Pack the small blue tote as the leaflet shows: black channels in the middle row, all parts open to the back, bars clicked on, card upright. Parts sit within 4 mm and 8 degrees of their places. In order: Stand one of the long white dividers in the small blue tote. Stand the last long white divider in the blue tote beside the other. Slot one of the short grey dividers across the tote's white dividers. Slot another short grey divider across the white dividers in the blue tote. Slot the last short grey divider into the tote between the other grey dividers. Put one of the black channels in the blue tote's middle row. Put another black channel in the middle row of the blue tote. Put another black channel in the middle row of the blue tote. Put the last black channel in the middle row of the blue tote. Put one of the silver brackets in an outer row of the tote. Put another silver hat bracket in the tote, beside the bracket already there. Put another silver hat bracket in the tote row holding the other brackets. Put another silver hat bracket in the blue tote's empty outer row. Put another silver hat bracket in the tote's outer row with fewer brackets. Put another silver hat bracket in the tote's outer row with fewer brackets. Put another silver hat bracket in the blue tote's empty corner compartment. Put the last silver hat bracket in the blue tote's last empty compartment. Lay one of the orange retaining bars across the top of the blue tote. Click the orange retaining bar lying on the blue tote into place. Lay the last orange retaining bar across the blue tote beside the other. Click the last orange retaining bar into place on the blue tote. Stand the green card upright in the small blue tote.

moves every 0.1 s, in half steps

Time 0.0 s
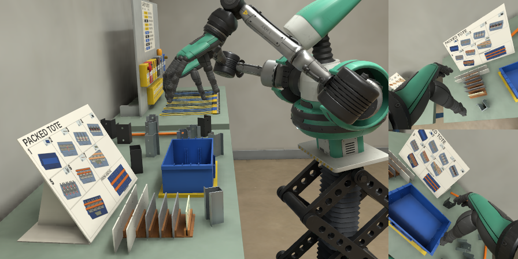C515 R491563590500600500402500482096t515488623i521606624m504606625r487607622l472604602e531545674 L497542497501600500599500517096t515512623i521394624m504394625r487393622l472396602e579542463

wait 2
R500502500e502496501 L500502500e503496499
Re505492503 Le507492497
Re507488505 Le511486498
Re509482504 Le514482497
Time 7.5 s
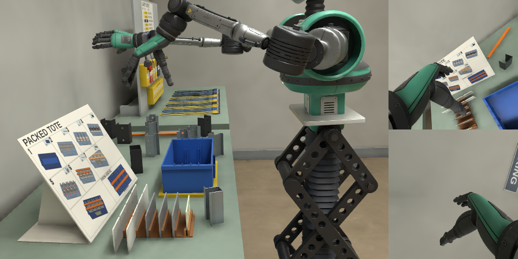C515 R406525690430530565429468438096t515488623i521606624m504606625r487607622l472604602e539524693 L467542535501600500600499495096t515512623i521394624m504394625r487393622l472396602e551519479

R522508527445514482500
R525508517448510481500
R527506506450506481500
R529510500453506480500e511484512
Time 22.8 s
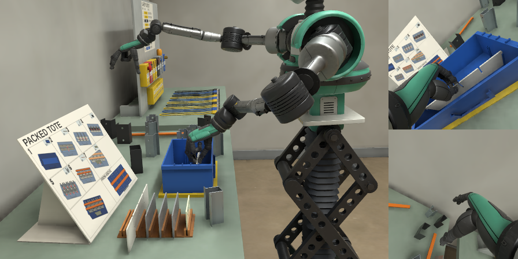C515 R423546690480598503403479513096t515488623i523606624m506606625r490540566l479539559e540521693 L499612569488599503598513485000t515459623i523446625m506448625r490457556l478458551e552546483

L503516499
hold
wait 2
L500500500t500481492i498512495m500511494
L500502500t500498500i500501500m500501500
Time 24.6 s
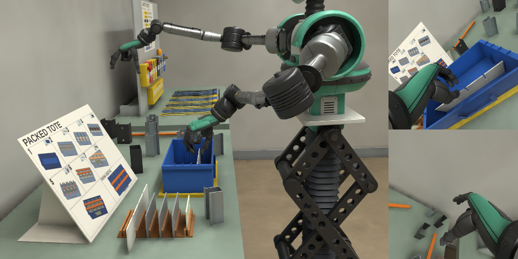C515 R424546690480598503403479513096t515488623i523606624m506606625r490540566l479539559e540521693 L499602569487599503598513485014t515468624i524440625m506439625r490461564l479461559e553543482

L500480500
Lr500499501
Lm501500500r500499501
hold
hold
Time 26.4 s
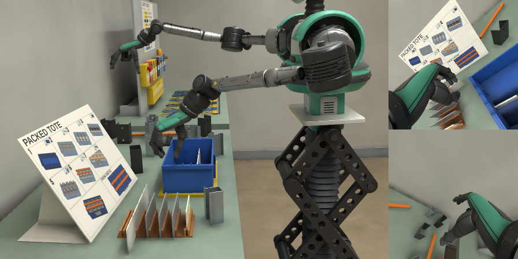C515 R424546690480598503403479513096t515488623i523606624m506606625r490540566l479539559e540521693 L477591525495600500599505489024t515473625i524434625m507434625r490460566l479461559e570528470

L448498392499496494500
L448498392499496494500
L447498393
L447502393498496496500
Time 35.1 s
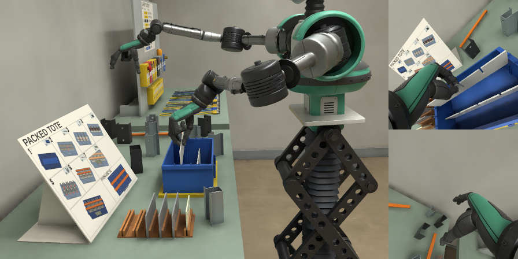C515 R424546690480598503403479513096t515488623i523606624m506606625r490540566l479539559e540521693 L486596569496600493600504497000t515459624i524447625m507447626r490457556l478458551e540538491

L499512497502500501500
hold
hold
hold
hold
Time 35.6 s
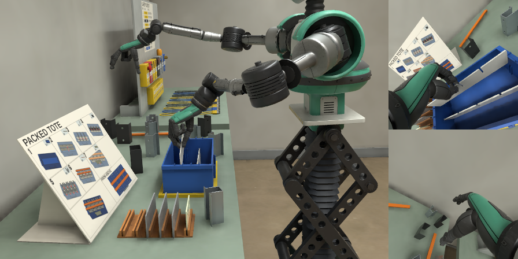C515 R423546690480598503403479513096t515488623i523606624m506606625r490540566l479539559e540521693 L486597569496600494600504497000t515459624i524447625m507447626r490457556l478458551e541539491

hold
hold
L501502498500504500500
L503506499501510498500
L503512499
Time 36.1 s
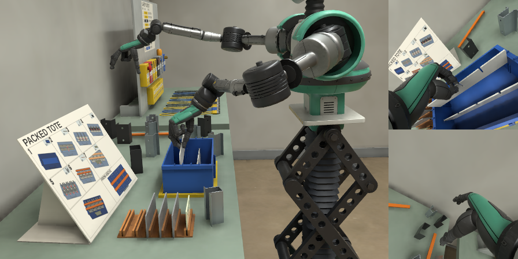C515 R423546690480598503403479513096t515488623i523606624m506606625r490540566l479539559e540521693 L487598569496600494600503493000t516459624i524447625m507447626r490457556l478458551e541539490

L500514500
hold
L502506501500502500500
hold
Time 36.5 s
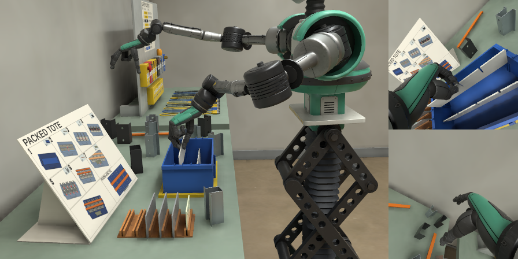C515 R424546690480598503403479513096t515488623i523606624m506606625r490540566l479539559e540521693 L486599569496600494600504492000t515459624i524447625m507447626r490457556l478458551e542539490

hold
R500500500
hold
Lt506461478
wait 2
L502500501499502502500
L502494501499504504500
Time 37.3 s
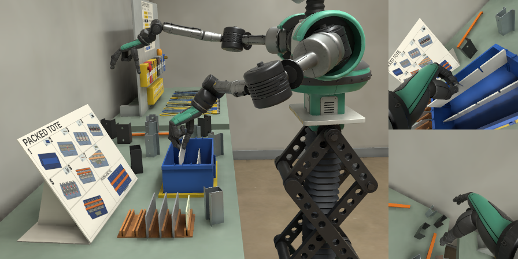C515 R424546690480598503403479513096t515488623i523606624m506606625r490540566l479539559e540521693 L487599569496600494600504492000t515459624i524447625m507447626r490457556l478458551e542539490

L502492501
hold
hold
hold
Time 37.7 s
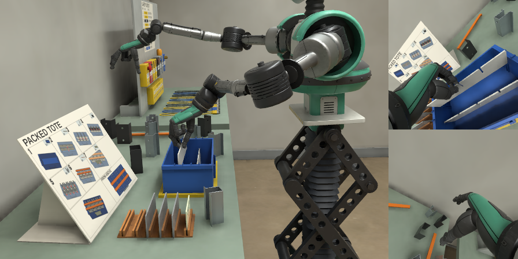C515 R424546690480598503403479513096t515488623i523606624m506606625r490540566l479539559e540521693 L487598570494600494599506490000t515459624i524447625m507447626r490457556l478458551e542539489

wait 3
L500502500501498498500
L499504497504498498500
L499508497
L499508497
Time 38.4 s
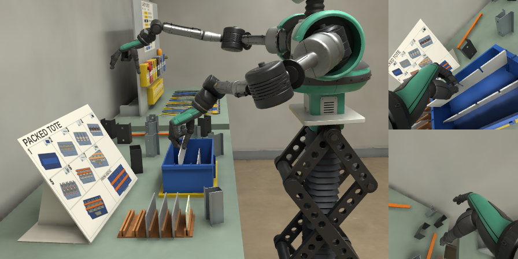C515 R424546690480598503403479513096t515488623i523606624m506606625r490540566l479539559e540521693 L487599569495600496599505491000t515459624i524447625m507447626r490457556l478458551e543539489

L500506500
hold
hold
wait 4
L502522501
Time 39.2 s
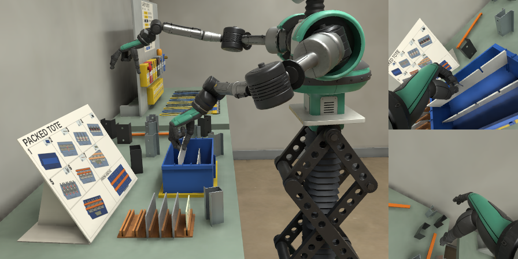C515 R424546690480598503403479513096t515488623i523606624m506606625r490540566l479539559e540521693 L486599569495600496599505491000t515459624i524447625m507447626r490457556l478458551e543539489

L502544501
L503558499t505462478m497521486
L500554500e500516507
L501546498
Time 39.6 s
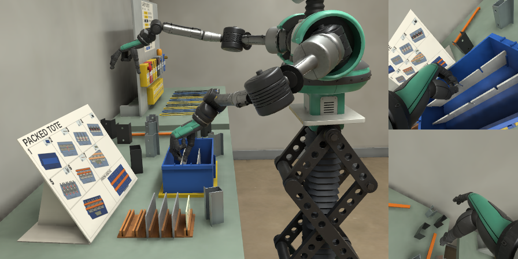C515 R424546690480598503403479513096t515488623i523606624m506606625r490540566l479539559e540521693 L487611570495600496599505491000t515459624i524447625m507447626r490457556l478458551e543543490

L501532498
L501518498
hold
hold
hold
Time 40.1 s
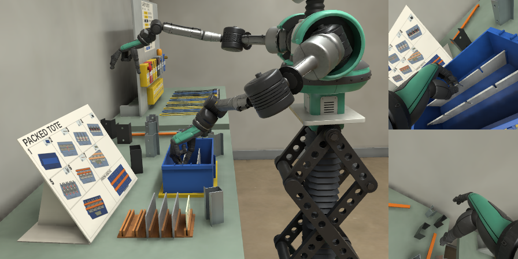C515 R424546690480598503403479513096t515488623i523606624m506606625r490540566l479539559e540521693 L487614569495600496599505491000t515459624i524447625m507447626r490457556l478458551e543545491

L500500500t502479492i498510496m499511494
L500502500t499500500i500501500m500501500
Lt500501500i500499500m500499500
Lt500501500i499498500m499498500
Lt500501499i500498499m499498499
Lt500502499i500497499m500498499
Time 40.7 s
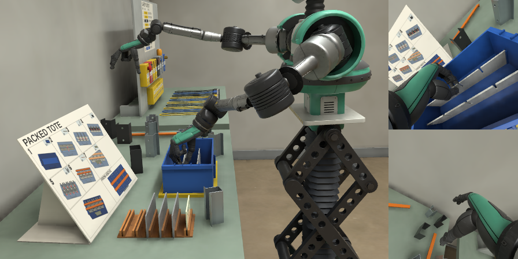C515 R424546690480598503403479513096t515488623i523606624m506606625r490540566l479539559e540521693 L487614569495600496599505491002t515461625i524444625m507445626r490457556l478458551e543545491

Lt500507499i500493500m500494499r500502504l501502502
L500496500t500506500i500494501m500495500r500501503l501503503
L500480500t500504500i500497501r500502507l500502505
L500462500i500501501r500500504
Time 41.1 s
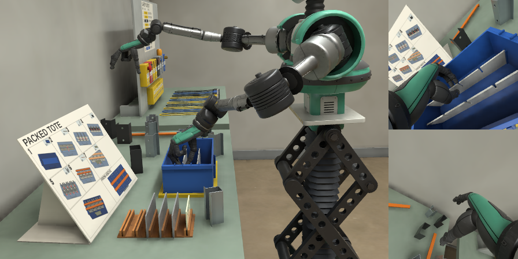C515 R424546690480598503403479513096t515488623i523606624m506606625r490540566l479539559e540521693 L487613569495600496599505491013t515467624i524438625m506440625r490458560l479461554e543545491

L500446500i500502500r500500504l500500503
L500440500r500500502
L500446500r500500502l501500502
L500462500t500499500
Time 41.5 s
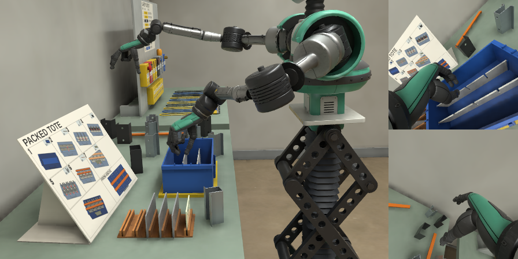C515 R424546690480598503403479513096t515488623i523606624m506606625r490540566l479539559e540521693 L487602569495600496599505491013t515467624i524440625m506440625r490459564l478461557e543541489

L502480501r500500502l500500502
L500492500r500501501
Lr500501501l500500501
hold
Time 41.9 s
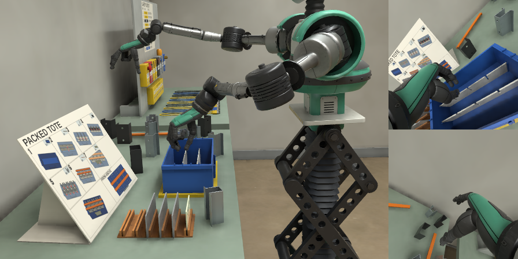C515 R424546690480598503403479513096t515488623i523606624m506606625r490540566l479539559e540521693 L487600569495600496599505491012t515466624i524440625m506440625r490459566l478461559e543540489

hold
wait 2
L499478494t500506500i500494500m500494500e499484494
L496458485e505474486
L489454456501500498500e524468468
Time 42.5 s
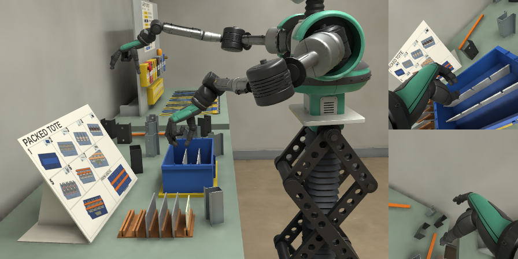C515 R424546690480598503403479513096t515488623i523606624m506606625r490540566l479539559e540521693 L486595568495600496599505491021t515471624i524435625m506434625r490460566l478461559e543537488

L483466425i500498500
L477482399502498497500
L475494391
L474500390502498497500
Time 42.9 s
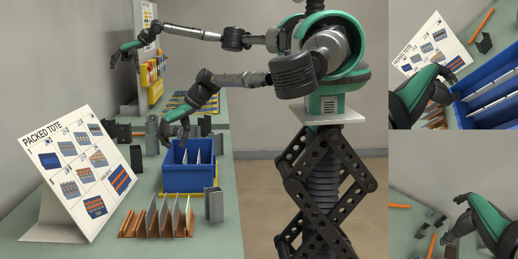C515 R424546689480598503403479513096t515488623i523606624m506606625r490540566l479539559e540521693 L481592548497600497600503492023t515472624i524434625m506434625r490460566l478461559e554532478

L474500393
L474498393501498498500
L475498391501498498500
L474498390501498498500
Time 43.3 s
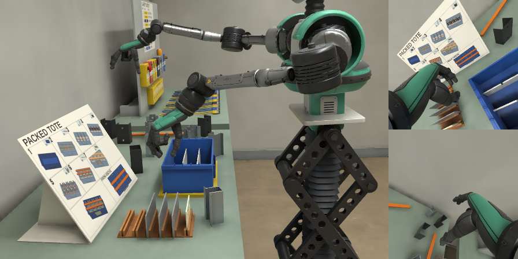C515 R424546690480598503403479513096t515488623i523606624m506606625r490540566l479539559e540521693 L476592527498600498600501493023t515472624i524434625m506434625r490460566l478461559e565529472

L474500390501498498500
L475498391501498498500
L475500391501498498500
L476508394501498498500
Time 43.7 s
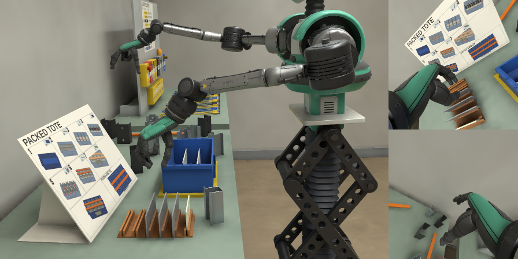C515 R424546690480598503403479513096t515488623i523606624m506606625r490540566l479539559e540521693 L471592505500600499600500494023t515472624i524434625m506434625r490460566l478461559e571527469

L477520399501498498500
L484546428
L489568459
L496568485498500499500e481510506
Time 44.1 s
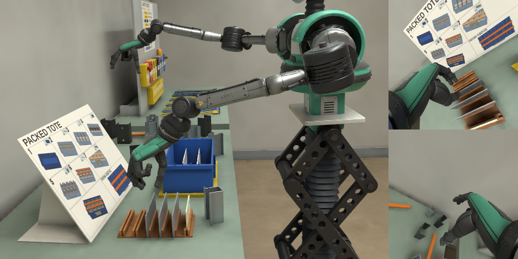C515 R424546689480598503403479513096t515488623i523606624m506606625r490540566l479539559e540521693 L468602492501600500600499495023t515472624i524434625m506434625r490460566l478461559e571528469

L499548494
L499522502
L503508502500500500500
hold
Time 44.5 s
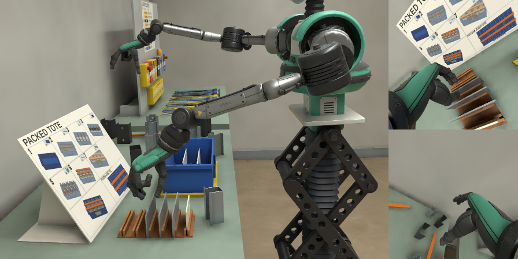C515 R424546690480598503403479513096t515488623i523606624m506606625r490540566l479539559e540521693 L468606492501600500600499495023t515472624i524434625m506434625r490460566l478461559e569529470

hold
L500500500
hold
L500500500
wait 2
L500514500t500496500i500504500m500505500
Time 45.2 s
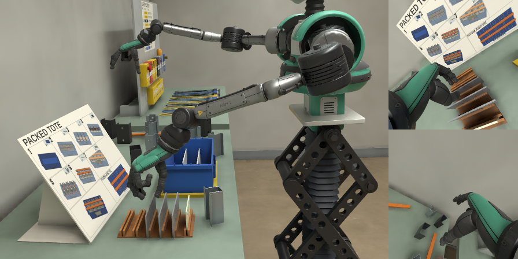C515 R424546690480598503403479513096t515488623i523606624m506606625r490540566l479539559e540521693 L468606492501600500600499495023t515472624i524434625m506434625r490460566l478461559e569529470

L499530502
L499540502i500504500m500505500
L499538502t500497500i500505500m500505500
L502526501m500505500
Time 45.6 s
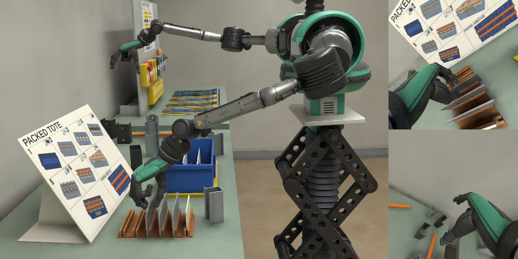C515 R424546690480598503403479513096t515488623i523606624m506606625r490540566l479539559e540521693 L468614492501600500600499495013t515468624i524440625m506440625r490460566l478461559e567531471

Lt500497500i500505500m500505500
Lt500497500i500505500m500505500
Lt500497500i500505500m500505500
Lt500497501i500505500m500505500
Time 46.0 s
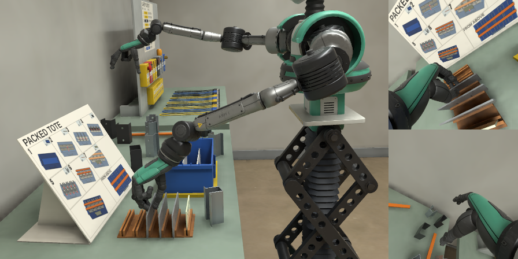C515 R424546690480598503403479513096t515488623i523606624m506606625r490540566l479539559e540521693 L468614492501600500600499495003t515464624i524446625m507446626r490460566l478461559e567531471

Lt500497501i500505500m500504500
Lt500496500m500500499
Lt500498499i499502499m500502499
Lt501483493i497508496m499509495r500500499l500500499
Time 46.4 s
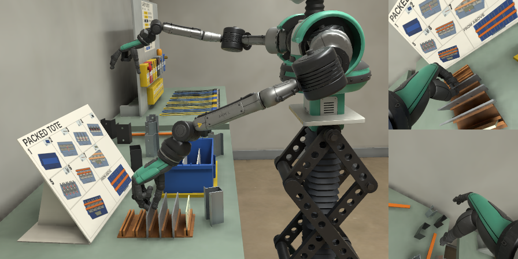C515 R424546690480598503403479513096t515488623i523606624m506606625r490540566l479539559e540521693 L468614492501600500600499495000t515463625i524448626m507447626r490460566l478461559e567531471

L500498500t504469485i495515492m498516491r500500497l501500497
L500482500t506461477i495520489m497520487
L500460500t506462478i497520490r500500497l501499497
L500440500r500500497l501499497
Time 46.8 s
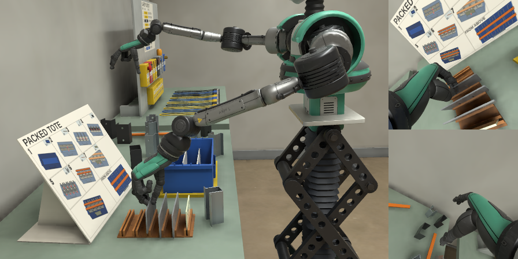C515 R424546689480598503403479513096t515488623i523606624m506606625r490540566l479539559e540521693 L468610492501600500600499495000t515460624i522449625m507449625r490460562l479461556e568531471

L500432500501500498500m497519488
L500440500t505463479r500500497l500500498
L498454499
L500476500r500499497l500500498
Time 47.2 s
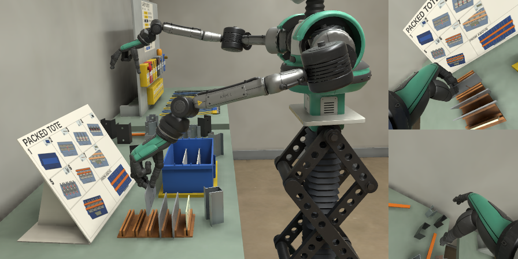C515 R424546690480598503403479513096t515488623i523606624m506606625r490540566l479539559e540521693 L468599492502600500600498495000t516460624i523449625m507449625r490460559l479460554e570528470

L499488502
hold
Lr499499498l500499499
L500500500
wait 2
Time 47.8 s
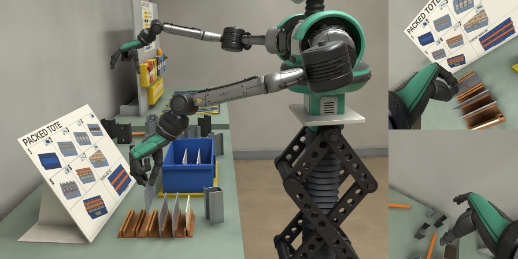C515 R424546690480598503403479513096t515488623i523606624m506606625r490540566l479539559e540521693 L468598492502600500600498495000t516460624i523449625m507449625r490458556l478459551e570528470

L500476500t504463479r500499499l500499499
L502450504500502500500
L505422518499508502500
L511416537499518502500
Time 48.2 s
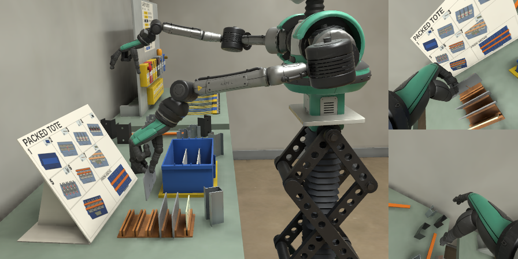C515 R424546689480598503403479513096t515488623i523606624m506606625r490540566l479539559e540521693 L468588494501600500600499491000t515460624i523449625m507449625r490457556l478458551e572526469

L517434570501532503500
L527466596501544503500
L530490612502550501500
L530498615503554502500
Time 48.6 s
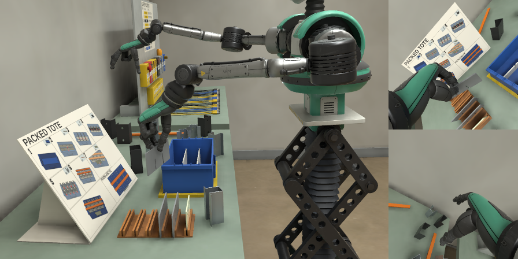C515 R424546690480598503403479513096t515488623i523606624m506606625r490540566l479539559e540521693 L473581513499600500593501462000t515460624i523449625m507449625r490457556l478458551e573525469

L531500618503554502500e476500507
L532500616502554504500
L530498615502552504500
L530502615503552502500
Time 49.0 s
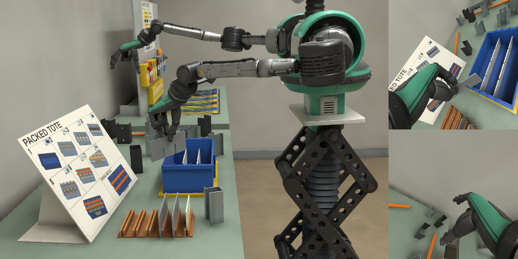C515 R424546690480598503403479513096t515488623i523606624m506606625r490540566l479539559e540521693 L479581536497600502573503431000t515460624i523449625m507449625r490457556l478458551e567526470

L530500615504552501500
L530500615504552501500
L530500615506552502500
L532500616506552502500e437510539
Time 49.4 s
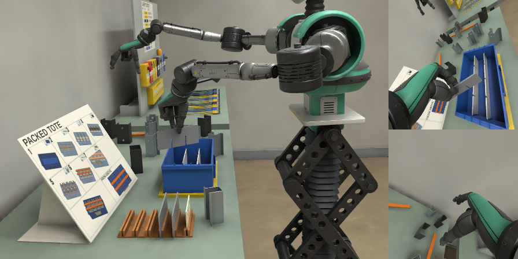C515 R424546690480598503403479513096t515488623i523606624m506606625r490540566l479539559e540521693 L485581560497600506543506410000t515460624i523449625m507449625r490457556l478458551e557529476

L530498615504552501500e436512544
L529498614503552502500e431516555
L530504612504552501500e435524560
L527512603504548501500e441524561
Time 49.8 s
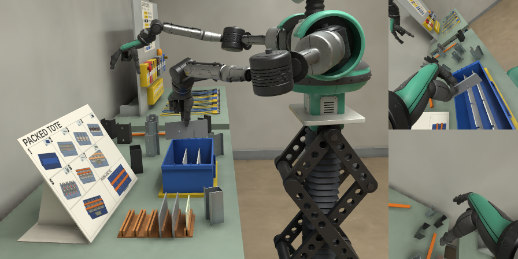C515 R424546690480598503403479513096t515488623i523606624m506606625r490540566l479539559e540521693 L491582582499600509508509401000t515460624i523449625m507449625r490457556l478458551e544532486

L520524574504534501500e458524551
L511532544502520501500e476520532
L505524518e491512513
L504510505
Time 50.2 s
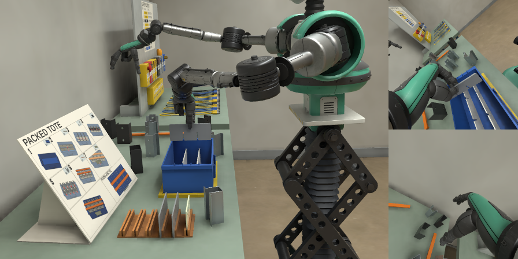C515 R424547690480598503403479513096t515488623i523606624m506606625r490540566l479539559e540521693 L493587591500600510495510401000t515460624i523449625m507449625r490457556l478458551e537536494

hold
hold
hold
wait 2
L503502499498502506500t503464479i496519490
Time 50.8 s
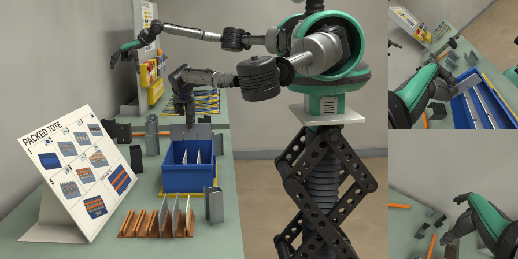C515 R424546690480598503403479513096t515488623i523606624m506606625r490540566l479539559e540521693 L494587591500600510495510401000t515460624i523449625m507449625r490457556l478458551e537536494

L506506499495502511500
L507506500494502513500
L506506502495502511500
L503510502
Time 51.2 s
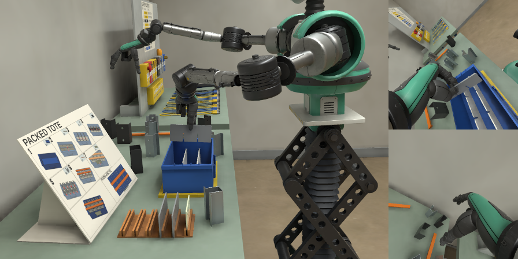C515 R424546690480598503403479513096t515488623i523606624m506606625r490540566l479539559e540521693 L494588591493600507493506400000t515460623i522449625m507449625r490457556l478458551e538535493

L503514499
L506512499
L508508498
L506510499499500497500
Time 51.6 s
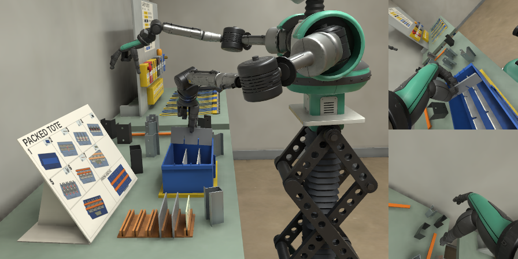C515 R424546690480598503403479513096t515488623i523606624m506606625r490540566l479539559e540521693 L495590590492599506493506400000t515460623i522449625m507449625r490457556l478458551e538536493

L500514500499500494500
L494520501500500490500
L492524502499500487500
L493530500
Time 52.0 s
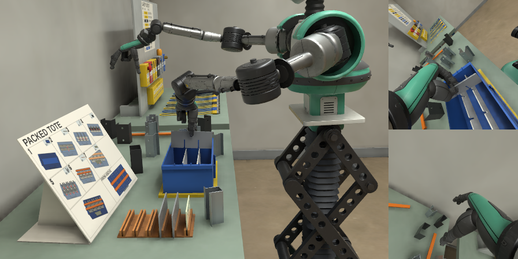C515 R424546690480598503403479513096t515488623i523606624m506606625r490540566l479539559e540521693 L494594591498600506493506400000t515460623i522449625m507449625r490457556l478458551e537538495

L496532499
L500528500500500500500
L500518500
L500510500
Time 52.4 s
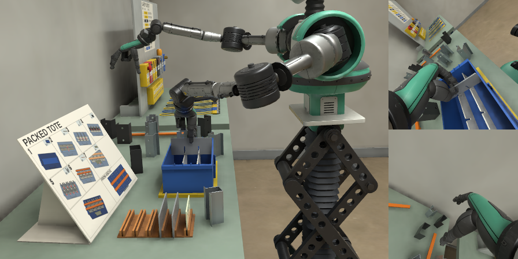C515 R424546690480598503403479513096t515488623i523606624m506606625r490540566l479539559e540521693 L494600591500600505493505400000t515460623i522449625m507449625r490457556l478458551e537541496

hold
hold
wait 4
L500512500e499498502
L500526500
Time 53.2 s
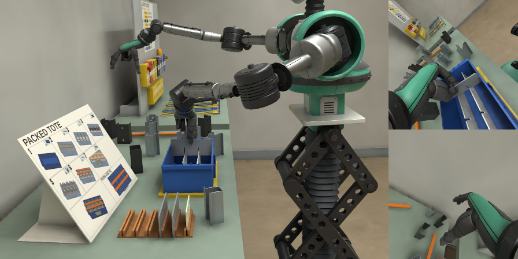C515 R424546690480598503403479513096t515488623i523606624m506606625r490540566l479539559e540521693 L494601591499600505493505400000t515460623i522449625m507449625r490457556l478458551e537541496

L503532499
L503528499
L500520500
L500516500
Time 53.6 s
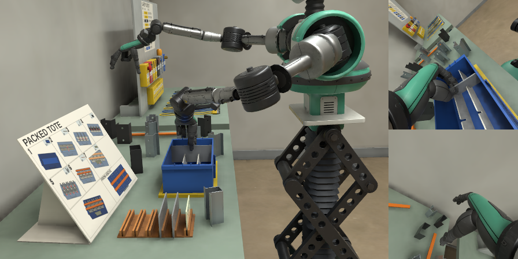C515 R424546690480598503403479513096t515488623i523606624m506606625r490540566l479539559e540521693 L494607590500600505493505400000t515460623i522449625m507449625r490457556l478458551e537543497

hold
hold
hold
L500500500t502464480i496518491m497520488
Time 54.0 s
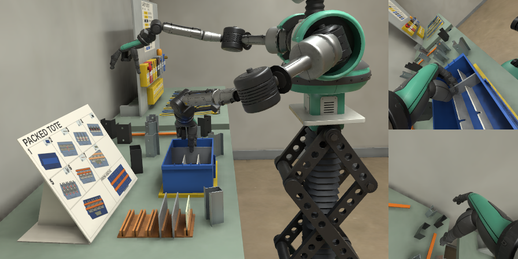C515 R424546690480598503403479513096t515488623i523606624m506606625r490540566l479539559e540521693 L494608591500600505493505400000t515460623i522449625m507449625r490457556l478458551e537543497

hold
L500508500
L500522500i495515493
L501530498
